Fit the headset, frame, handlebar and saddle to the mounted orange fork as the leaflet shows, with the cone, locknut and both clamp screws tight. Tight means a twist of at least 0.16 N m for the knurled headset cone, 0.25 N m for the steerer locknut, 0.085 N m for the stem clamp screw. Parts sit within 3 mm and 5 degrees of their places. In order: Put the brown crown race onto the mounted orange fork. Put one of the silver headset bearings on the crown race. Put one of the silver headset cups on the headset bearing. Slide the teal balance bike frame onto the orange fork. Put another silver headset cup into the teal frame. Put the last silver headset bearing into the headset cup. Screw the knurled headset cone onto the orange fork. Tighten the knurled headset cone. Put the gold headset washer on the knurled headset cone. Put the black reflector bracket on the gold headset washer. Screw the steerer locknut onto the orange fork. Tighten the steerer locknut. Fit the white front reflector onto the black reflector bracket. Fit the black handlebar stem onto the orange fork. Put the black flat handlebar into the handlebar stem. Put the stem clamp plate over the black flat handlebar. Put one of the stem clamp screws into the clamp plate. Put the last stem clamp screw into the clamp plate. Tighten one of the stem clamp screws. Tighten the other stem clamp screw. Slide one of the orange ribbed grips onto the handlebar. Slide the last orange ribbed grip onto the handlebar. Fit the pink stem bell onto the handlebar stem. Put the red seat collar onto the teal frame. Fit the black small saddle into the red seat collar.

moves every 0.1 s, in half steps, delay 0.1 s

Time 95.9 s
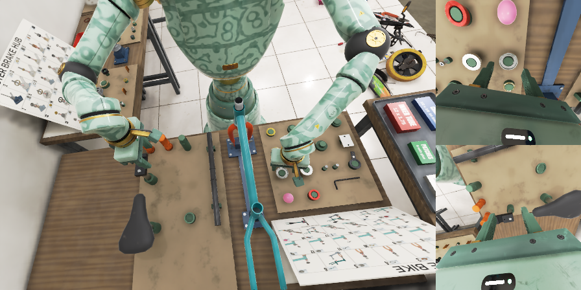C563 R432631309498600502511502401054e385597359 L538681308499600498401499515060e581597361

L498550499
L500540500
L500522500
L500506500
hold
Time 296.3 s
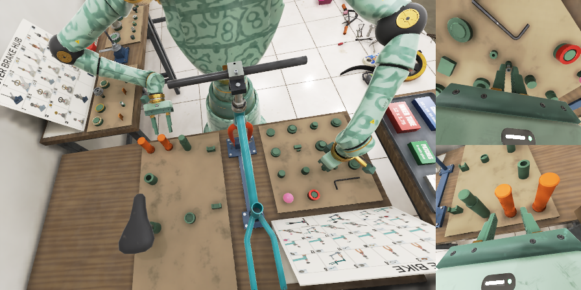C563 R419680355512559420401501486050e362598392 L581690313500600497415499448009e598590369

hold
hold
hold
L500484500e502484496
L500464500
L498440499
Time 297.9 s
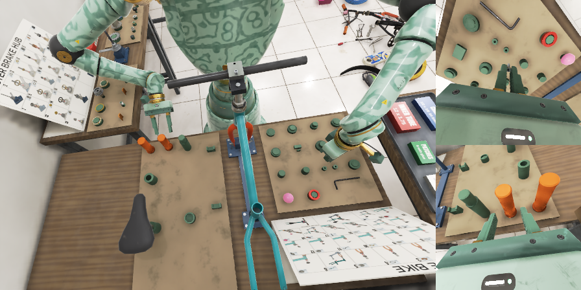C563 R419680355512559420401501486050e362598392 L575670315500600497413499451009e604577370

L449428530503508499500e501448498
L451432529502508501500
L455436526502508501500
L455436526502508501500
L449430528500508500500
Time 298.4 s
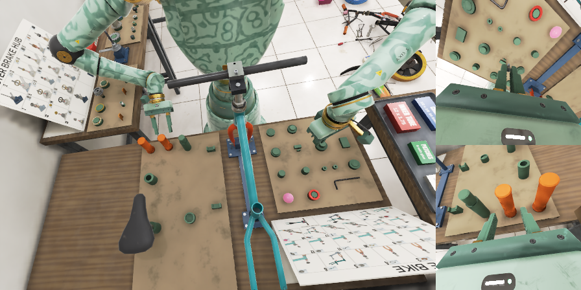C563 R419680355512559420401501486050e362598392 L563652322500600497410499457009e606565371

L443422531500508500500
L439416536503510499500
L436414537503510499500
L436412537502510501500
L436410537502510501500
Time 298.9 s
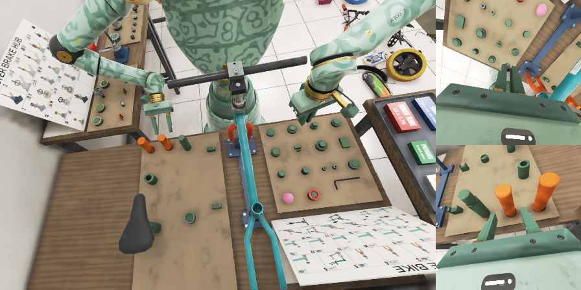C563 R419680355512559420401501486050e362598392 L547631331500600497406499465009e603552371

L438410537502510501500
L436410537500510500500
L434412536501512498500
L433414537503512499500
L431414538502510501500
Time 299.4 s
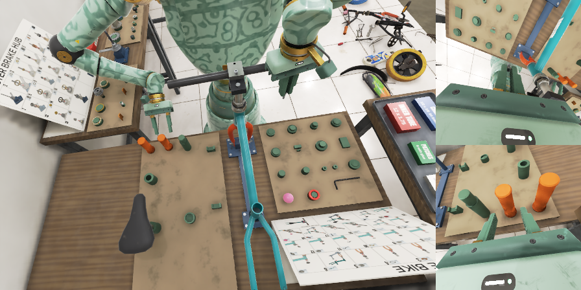C563 R419680355512559420401501486050e362598392 L531608340501600497403500474009e594536371

L431418538502510501500
L427420541502510501500
L424428542502510501500
L417446547500510500500
L414466548500510500500
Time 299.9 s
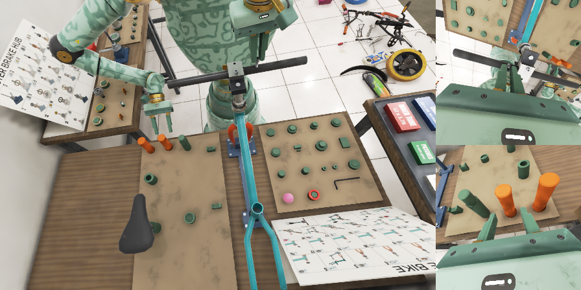C563 R419680355512559420401501486050e362598392 L511587350500600498402500483009e580521373

L433502537501508503500
L458528524501506503500
L483528511
hold
hold
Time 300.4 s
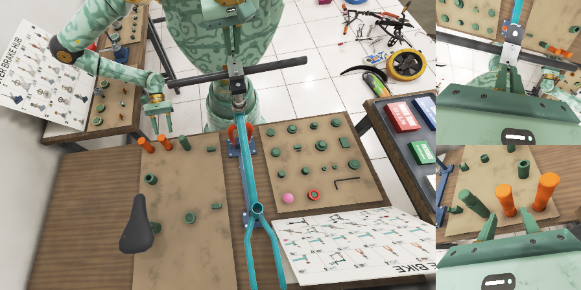C563 R420680355512559420401501486050e362598392 L499589357500600498401500488009e567517371

hold
hold
L503508499502500496500
L504518500504500493500
L502522501
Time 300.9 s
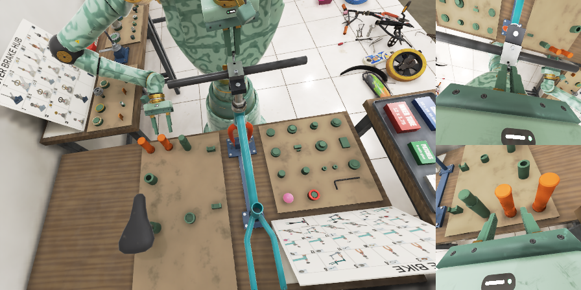C563 R419680355512559420401501486050e362598392 L499591357501600499401501488009e567518370

L501518503
L501512503
L502504501
hold
hold
L497506501
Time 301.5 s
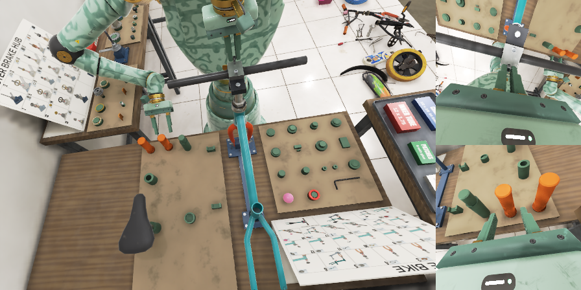C563 R419680355512559420401501486050e362598392 L500594357503600499401503488009e566519369

L497512501
L498516499
L500512500
L500508500
hold
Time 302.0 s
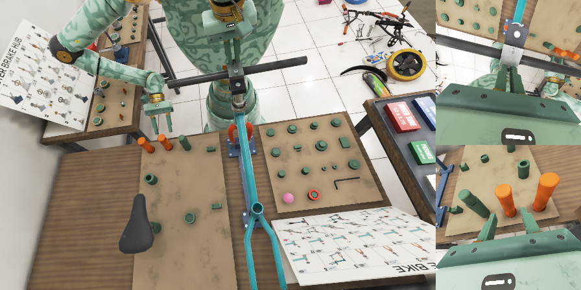C563 R419680355512559420401501486050e362598392 L499597357503600499401503488009e565520368

hold
L500504500498500504500
L500504500496500507500
hold
hold
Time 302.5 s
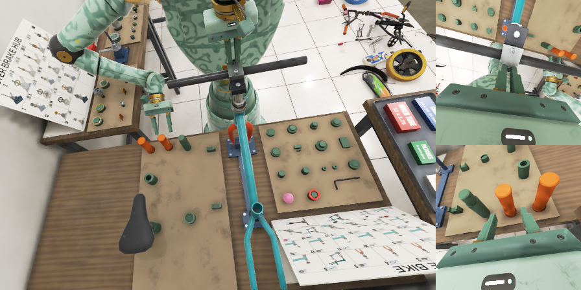C563 R420680355512559420401501486050e362598392 L499597357500600498401500488009e566520368

L500504500500546500500
L500504500500592500500
L500504500500612500500
L500502500502614501500
L500502500502614501500
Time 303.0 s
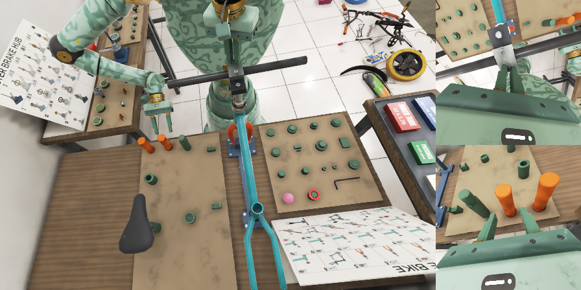C563 R419680355512559420401501486050e362598392 L498597357499600498412500548009e569528363

L500502500500616500500
L500502500499616502500e503564472
L498502499500616500500
L500502500500616500500
L500502500500616500500e495564479
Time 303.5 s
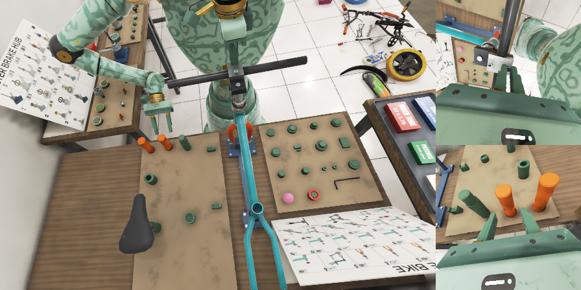C563 R420680355512559420401501486050e362597392 L496597359498600501497499600009e570542356

L500502500502616501500
L500502500501616503500
L500502500499616502500e491562486
L500502500500616500500
L499502502500616500500e490540493
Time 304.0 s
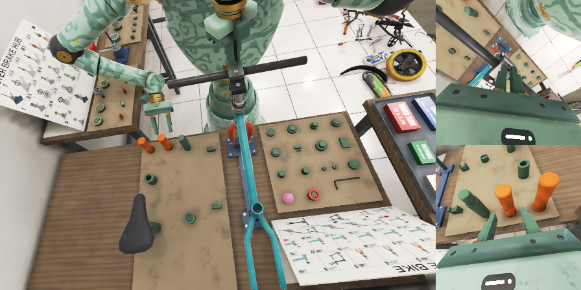C563 R419680355512559420401501486050e362598392 L497597361500600502585499553009e569557352

L499502502499616502500e495522497
L499502502499614502500e500506500
L499502502500614500500e500502500
L501502503500614500500e500504500
L502500501500618500500e498508499
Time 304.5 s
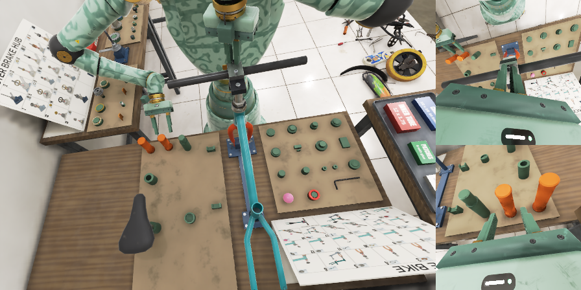C563 R419680355512559420401501486050e362597392 L499597362502600501589499455009e568562351

L502500501500618500500e500500500
L502500501500616500500e502494501
L502500501500614500500e502496501
L502500501500606500515e500502500
L502500501500568500510
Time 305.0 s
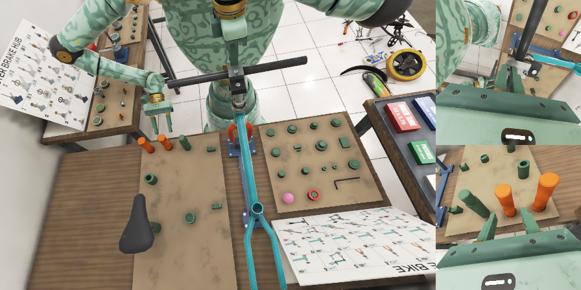C563 R419680355512559420401501486050e362597392 L501597360502600499506499400009e568562351

L502500501500528500500
hold
L499498502500492500500
L499500502500452500500
L500500500500412500500
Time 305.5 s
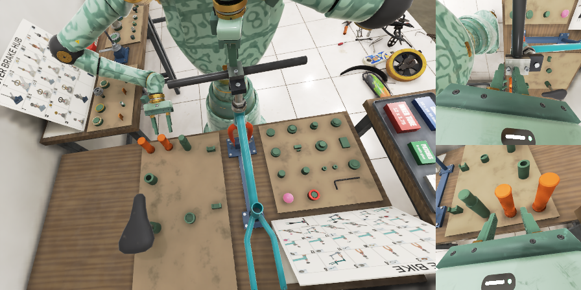C563 R419680355512559420401501486050e362598392 L501597360502600499490499401019e568563351

L500500500500390500500
L500498500500386500500
L500498500500386500500
L499498502500386500500
L499498502500388500500
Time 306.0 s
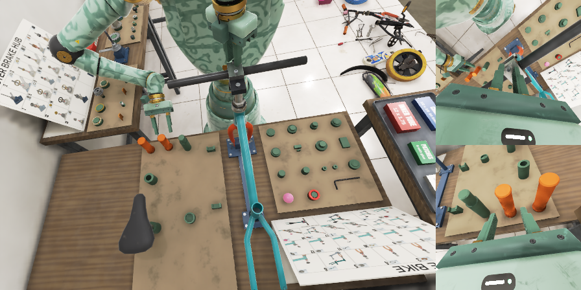C563 R419680355512559420401501486050e362598392 L499597362502600501578499437019e570549354

L500498500500386500500
L502498501500386500500
L502498501500386500500
L502498501499388502500
L500500500499388502500
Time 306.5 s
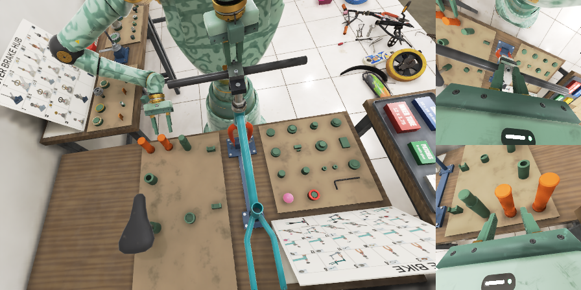C563 R419680355512559420401501486050e362598392 L497597362500600503594499535019e570534360

L500500500500386500500
L499498502500386500500
L499498502500388500500
L500498500500388500500
L500498500500388500500
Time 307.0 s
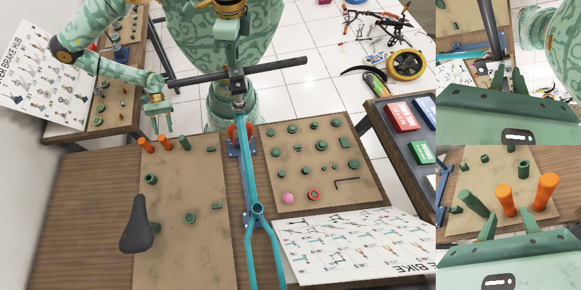C563 R419680355512559420401501486050e362598392 L496597359498600501517500599019e567520369

L502498501500388500500e480464530
L502498501500388500500e493484514
L502500501500386500500e499498502
L502500501502388501500e500500500
L499500502500386500500e499498502
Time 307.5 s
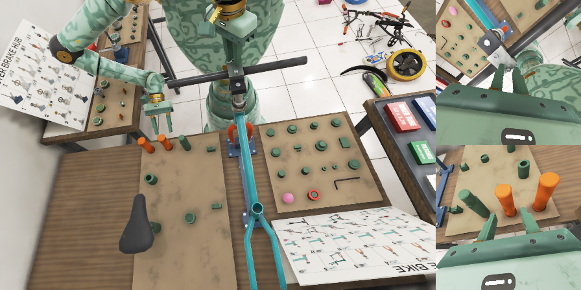C563 R419680355512559420401501486050e362598392 L497597357498600499425500566019e563513374

L499498502500386500500e501502498
L500498500500386500500e504502497
L502498501499386502500e502500501
L502500501500394500500e504504497
L500500500500432500500e503506495
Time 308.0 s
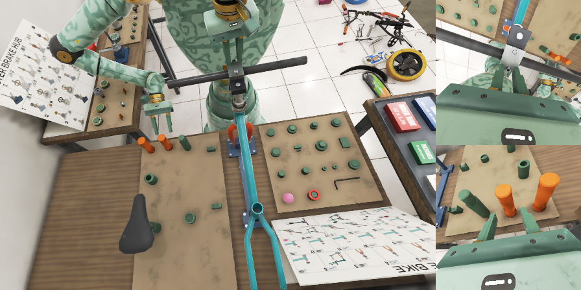C563 R419680355512559420401501486050e362597392 L500597357500600498405499469019e563512374

L500500500
hold
L501500503500500500500
hold
L500500500500500500481
hold
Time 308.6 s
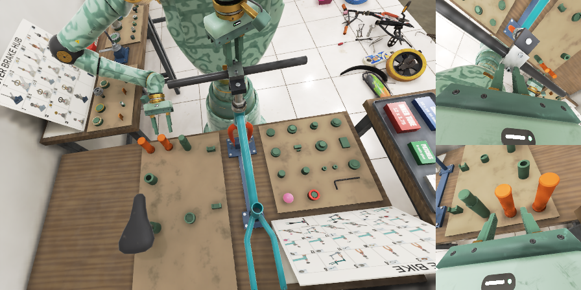C563 R419680355512559420401501486050e362598392 L500597358501600498413499450019e563513374

hold
hold
L500498500500508500500
L500500500500544500500
L499500502500586500500
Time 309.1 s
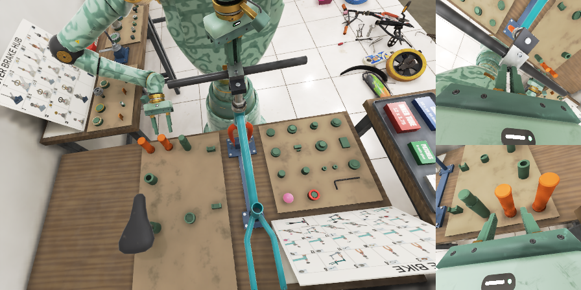C563 R419680355512559420401501486050e362598392 L500597358501600498411499455009e563513374

L499500502500608500500
L501500503500610500500
L501500503502608501500
L502500501502610501500
L502500501502612501500
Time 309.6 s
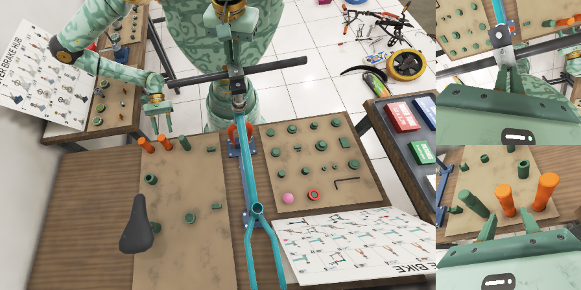C563 R419680355512559420401501486050e362598392 L498597357498600498412499547009e568525365

L502500501500610500500
L502500501500610500500
L502500501500610500500e500562473
L502500501500608500500
L502500501500608500500
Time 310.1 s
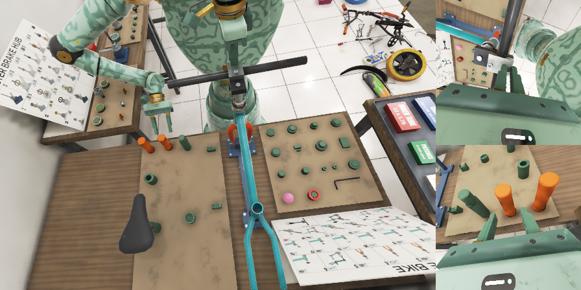C563 R419680355512559420401501486050e362598392 L496597359498600501493499600009e571540357

L500500500500608500500
L500500500500610500500
L500500500500610500500e492556485
L500500500500610500500
L500500500499610502500
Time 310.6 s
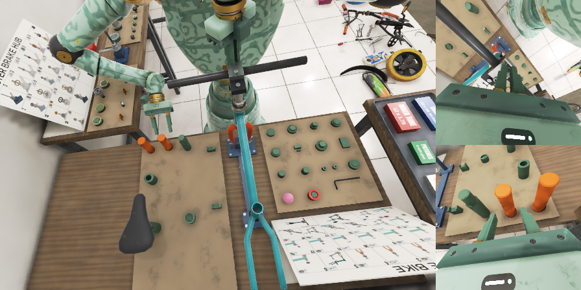C563 R419680355512559420401501486050e362598392 L497597361500600503580498560009e569554353

L500500500499610502500
L500500500500608500500e496528495
L500500500500610500500e498510499
L500500500500610500500e500502500
L500500500500610500500e500498500
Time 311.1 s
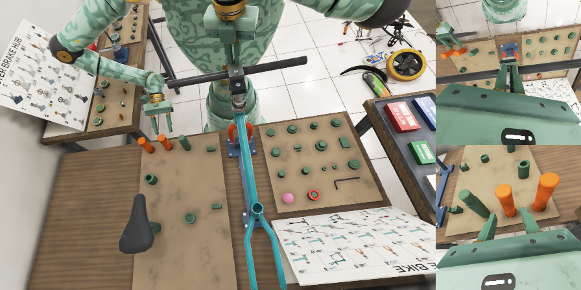C563 R420680355512559420401501486050e362597392 L499597362502600502594499465009e567562351

L500500500500610500500e500498500
L500500500500610500500e500500500
L500500500500612500500e504500500
L500500500502604501515e502498501
L500500500500566500510
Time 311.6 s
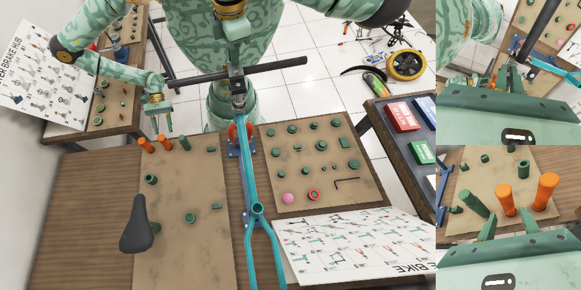C563 R419680355512559420401501486050e362598392 L501597361502600500520499402009e567562351

L500500500500524500500
hold
L499498502500492500500
L499498502500452500500
L502500501500412500500
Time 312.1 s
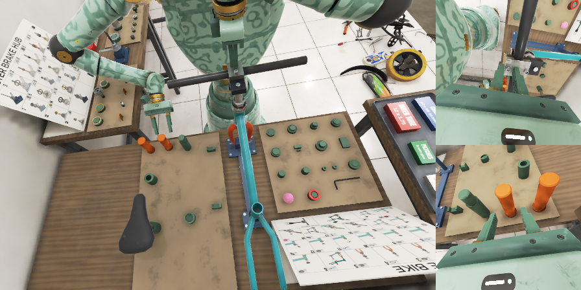C563 R419680355512559420401501486050e362597392 L501597360502600499506499400019e567562351

L502500501500390500500
L502498501500386500500
L500498500500386500500
L499498502500386500500
L500498500499388502500
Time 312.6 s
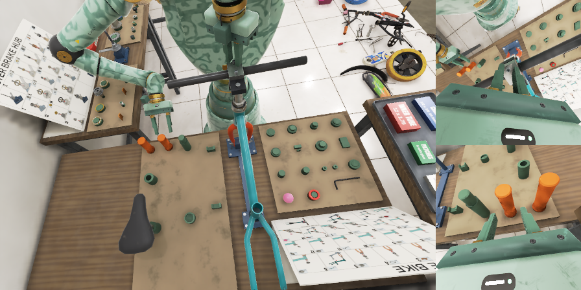C563 R419680355512559420401501486050e362597392 L499597362502600502587499450019e570548354

L500498500499386502500
L502498501500386500500
L501498503501386498500
L499498502500386500500
L499500502500388500500
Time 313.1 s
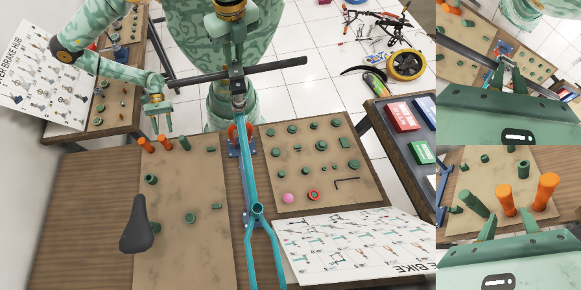C563 R419680355512559420401501486050e362597392 L497597361500600503587499550019e570533360

L502500501500388500500
L502498501500388500500
L500498500500386500500
L499498502500386500500
L499498502500388500500
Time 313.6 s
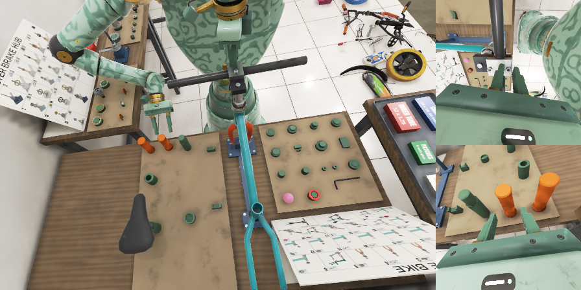C563 R419680355512559420401501486050e362597392 L496597359498600501501499600019e566519369

L500500500500388500500e481468528
L500500500500388500500e492488512
L502500501500386500500e498496504
L502498501500386500500e503500499
L499498502500386500500e502502496
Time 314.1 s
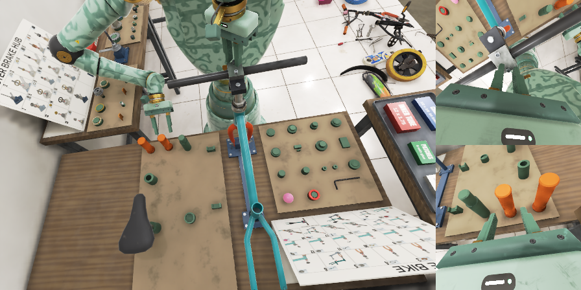C563 R419680355512559420401501486050e362597392 L498597357498600498415499553019e562512374

L500498500500386500500e500500500
L500500500500388500500e499498502
L500500500500388500500e502500501
L499500502500396500500e493488510
L502498501500430500500
